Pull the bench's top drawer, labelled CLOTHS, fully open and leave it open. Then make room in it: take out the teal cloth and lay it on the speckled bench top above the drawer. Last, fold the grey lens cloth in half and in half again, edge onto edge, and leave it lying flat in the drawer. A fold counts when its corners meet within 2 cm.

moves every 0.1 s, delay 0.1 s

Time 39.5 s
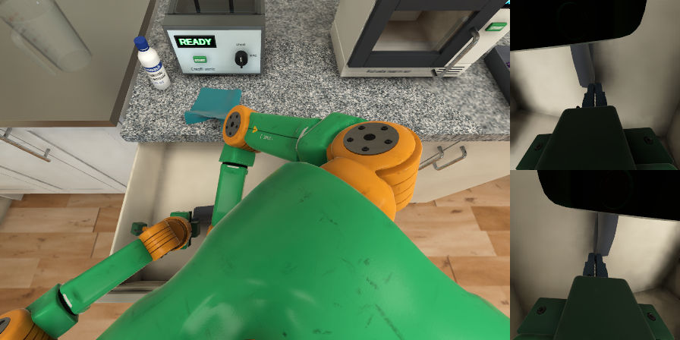C566 R483656276500595531500469595002e495580302 L456657276500595531501531405002e423581223

R500513482 L500513482
R500508489 L501508489
hold
hold
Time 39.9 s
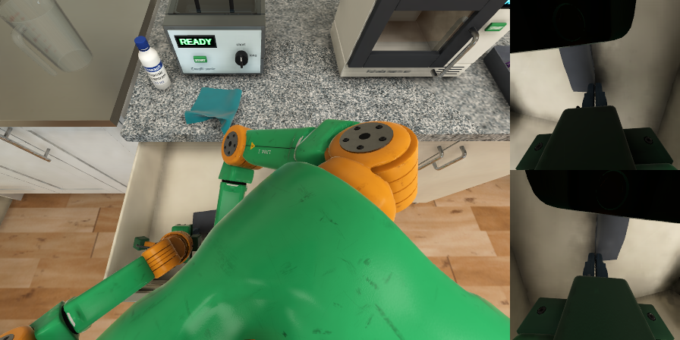C566 R483660271500595531500469595002e495583298 L456661272500595531501531405002e423583220

hold
hold
hold
R502500500
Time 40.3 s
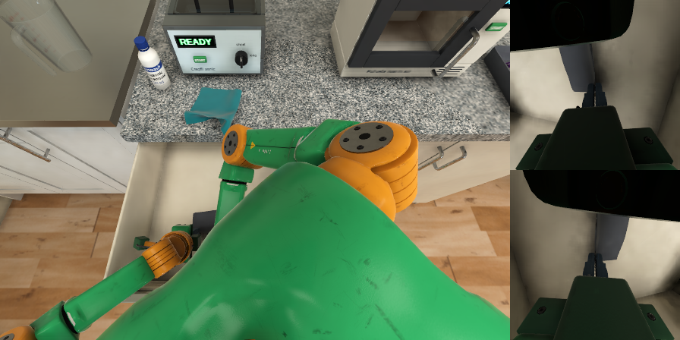C566 R483660271500595530500470595002e495583298 L456660272500595531501531405002e423583219

L501500501
hold
R501501500
hold
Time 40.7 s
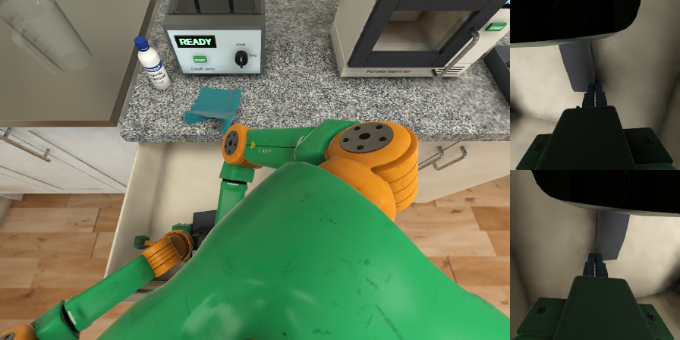C566 R483660271500595530500470595002e495583298 L456660272500595531501531405002e423583220

hold
hold
R501500500501500501518 L500500499500500500518
hold
R500500499500500500500
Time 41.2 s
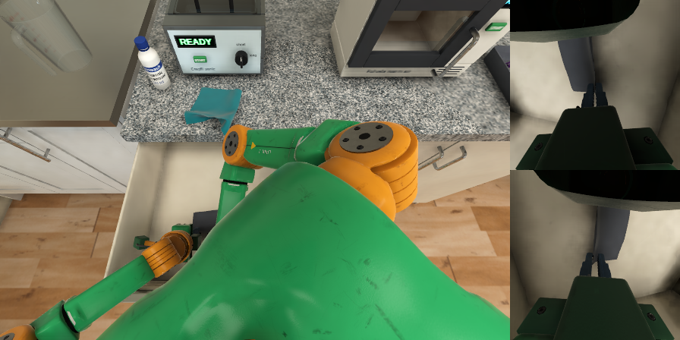C566 R484660272500595531500469595020e495583298 L456660272500595531501531405020e423582220

hold
hold
R501500500
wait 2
R501494498 L503487497
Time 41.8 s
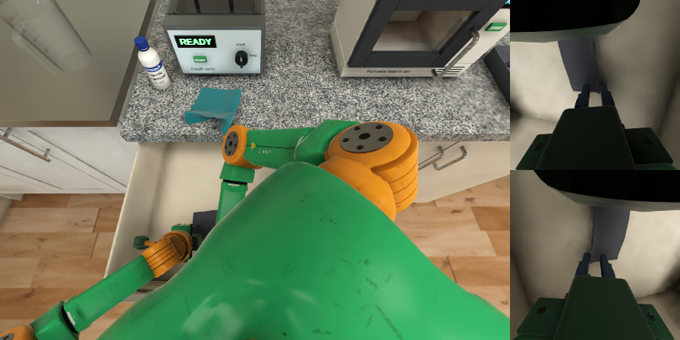C566 R483660271500595531500469595020e495583298 L456660272500595531501531405020e423582220

R501488496 L504476496500499500500
R501486496 L504481497499492499500
R502486499 L503493500498485498500
R505487505498500500500 L504498502497482497500
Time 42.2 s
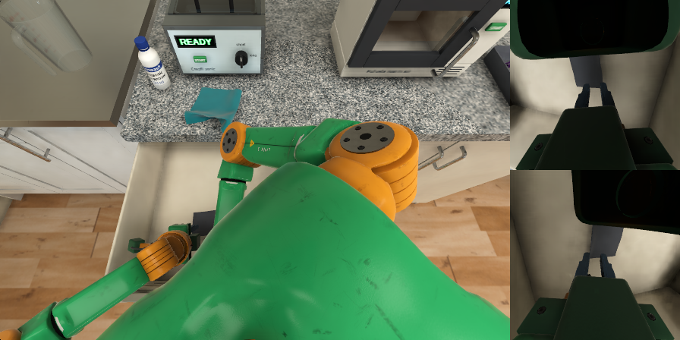C566 R484654270500595531500469595020e494581299 L457653271498596530512530405020e422582220

R508489510497500500500 L505498503497481497500
R509492514496500499500e508487521 L506498503497481498500
R509493516496500499500e510485522 L506498503497482498500
R510493516496500500500e513486522 L506498503497482497500
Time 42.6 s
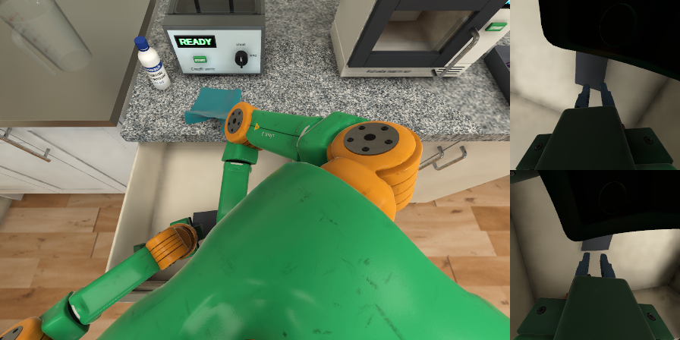C566 R487650276500597525499475597020e498576308 L459653272495597524540524411020e426585222

R510493516497501500500 L507498503498481497500
R510493516497501499500 L506498503498481498500
R510493515496500499500 L506499503497482497500
R509493515496500500500 L506499503497482497500
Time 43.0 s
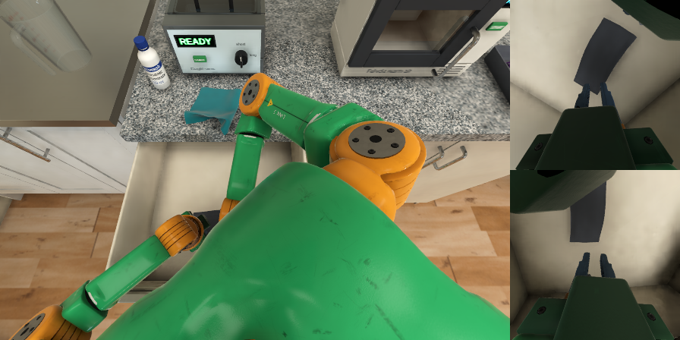C566 R490647282500598520500480598020e503571315 L461652273494598519561519423020e430587225

R509493516496500500500e527486516 L507498503498482497500
R509493515497500499500e529489514 L507498503498482498500
R509493515497500499500e527488511 L506498503498481498500
R509493515496501500500e531488509 L506498502498481497500
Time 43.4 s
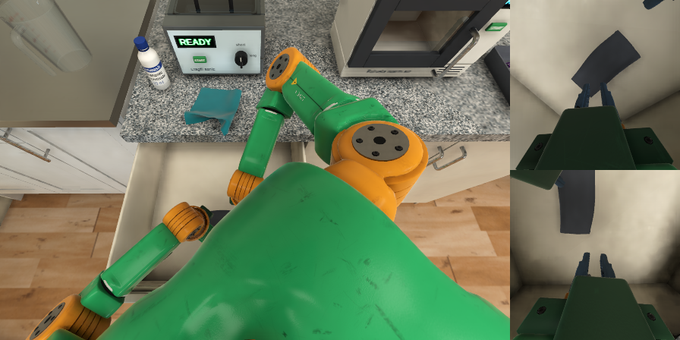C566 R494643290500599513499487599020e518564323 L464651275494599511583512446020e436589228

R509493515496501500500e532489506 L506498503498482497500
R509493515497500500500e529488504 L507498503497482497500
R508493515497500500500e527488502 L507498502497482497500
R508492515497500500500e528489500 L506498502498482498500
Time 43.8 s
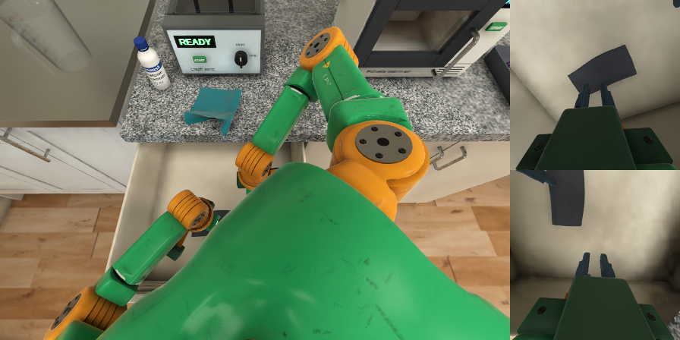C566 R498640297500600506499494600020e532558325 L467650276496600505595505471020e440590231

R508492515497500500500e526491497 L506499503498482498500
R509493515496500499500e526492496 L507498503498481497500
R508494515497501500500e520490496 L506498502498483497500
R504496508e512493498 L503499501499490498500
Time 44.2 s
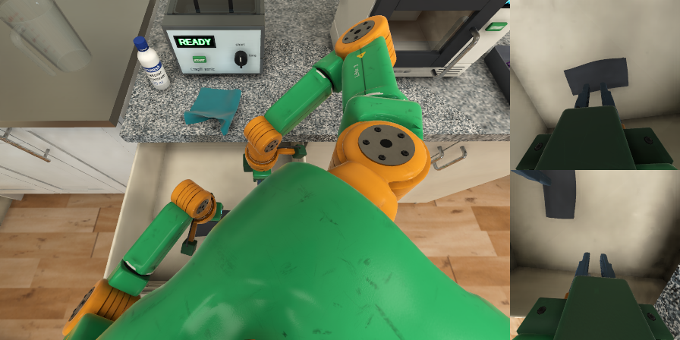C566 R502637304500600500500500600020e543554323 L469649278499600500600501497020e444591233

R501498502500500500500e504499499
hold
L500500499500500500500
hold
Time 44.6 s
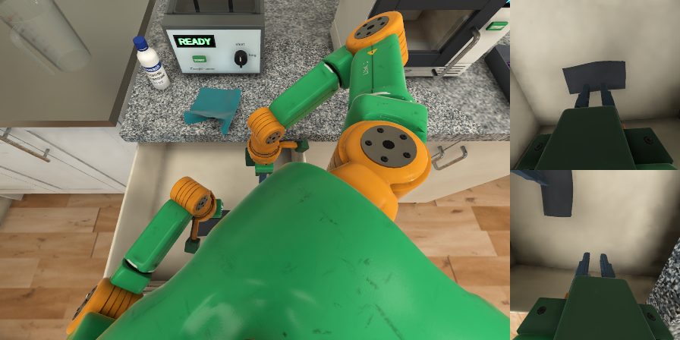C566 R502636305500600500500500600020e544553323 L470649278500600500600500500020e444591233

hold
hold
hold
R499500498 L499500498
hold
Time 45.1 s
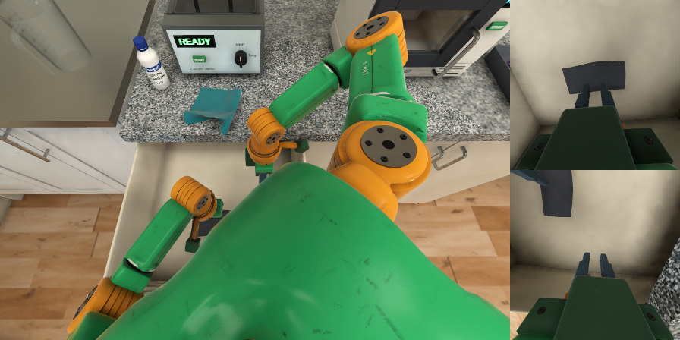C566 R502636305500600500500500600020e544553323 L470649278500600500600500500020e444591233

hold
hold
L500499498500500500534
hold
L500500499
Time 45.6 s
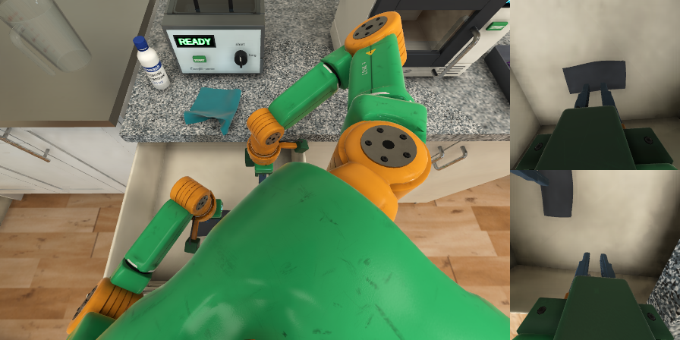C566 R502636305500600500500500600020e544553323 L470649278500600500600500500041e444591233

hold
L499507499501499501500
L497519500501498500500
L496526500500498500500
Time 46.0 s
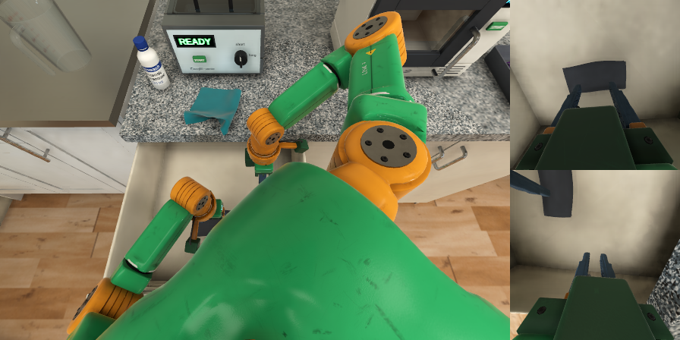C566 R502636305500600500500500600020e544553323 L469650278500600500600500501054e444591233

L497524499
L499519499501499500500
L500515499
L499510499
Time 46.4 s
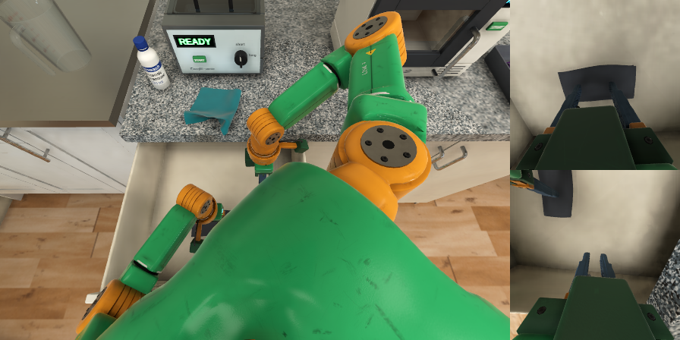C566 R502636305500600500500500600020e544553323 L468662278500600500600500504054e447593232

hold
hold
R499500499
hold
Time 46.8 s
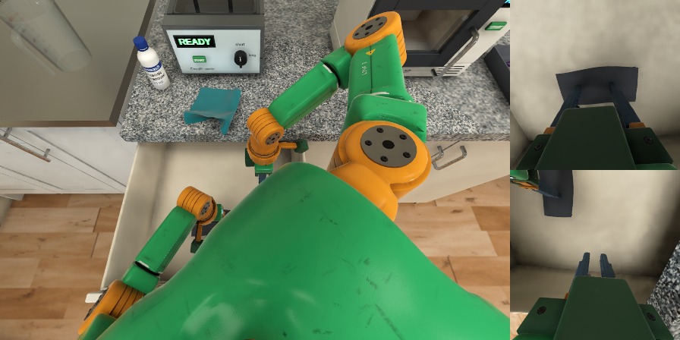C566 R502637305500600500500500600020e543553324 L468663279501600501600499504054e447593233

hold
L499504499500500501493
hold
L499504499499500501493
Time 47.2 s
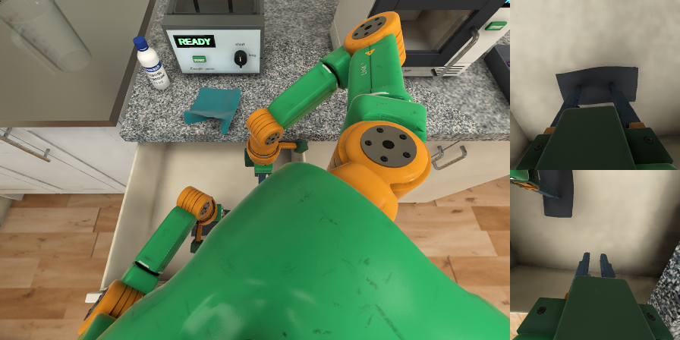C566 R502637305500600500500500600020e543553324 L468663279501600501600499503047e447593233

L499504498499500501493
L499504498500500501493
L498504498500500501493
L498504498500500501493
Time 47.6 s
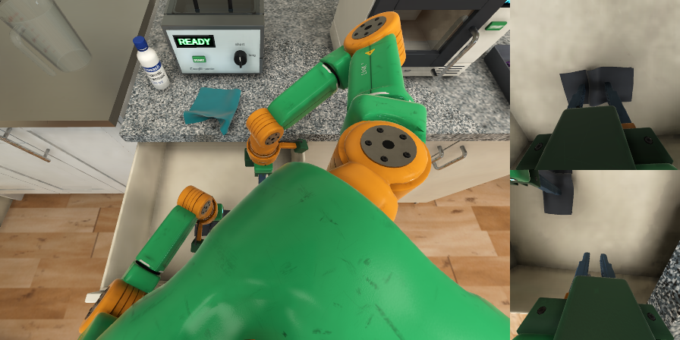C566 R502637305500600500500500600020e543553324 L468663279501600500600499503038e447593233

L498504498500500501493
L498504498500500501493
L498504498499500501493
L498504498499500501493
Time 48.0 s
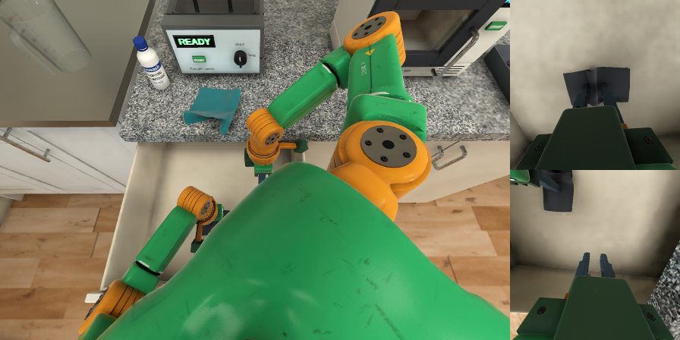C566 R502636305500600500500500600020e543553324 L468663279501600501600499503021e447593233

L498504498500500501493
L498504498500500501493
L499504498500500501495
L499504498500500501496
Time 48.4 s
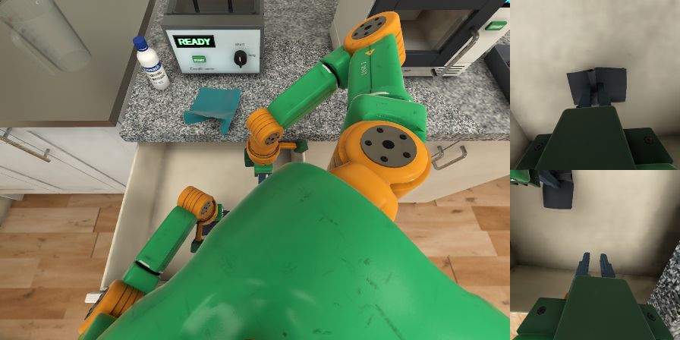C566 R502636305500600500500500600020e543553324 L468663279500600501600500503012e447593233

hold
L498504498499499500497
hold
hold
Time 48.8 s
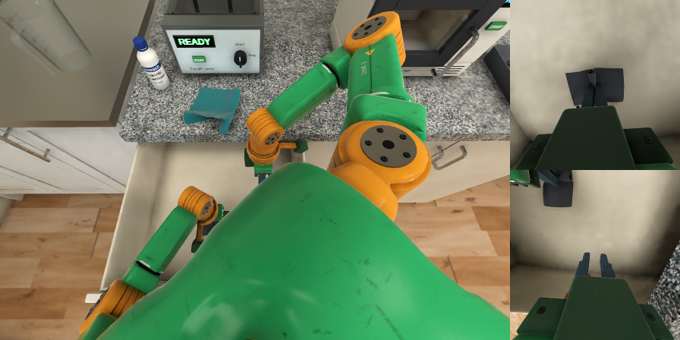C566 R502636305500600500500500600020e543553324 L468663279500600500600500504003e447593233

L498504498500500501500
L498504498500500501497
hold
hold
L498494498500500500504
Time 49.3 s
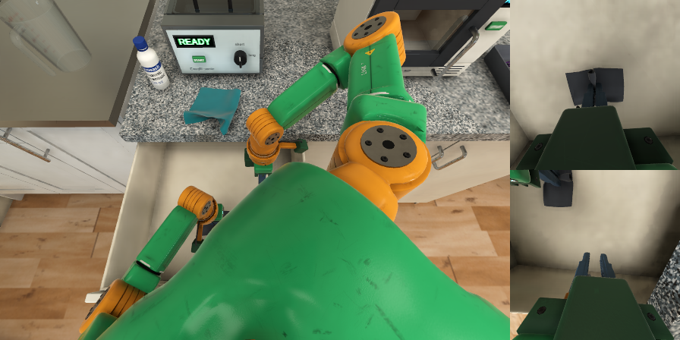C566 R502636305500600500500500600020e543553324 L468663279500600500600500504003e447593233

L499483498
L504476499500500498500e492494503
L510475499499500494500e493494503
L518476499500500488500
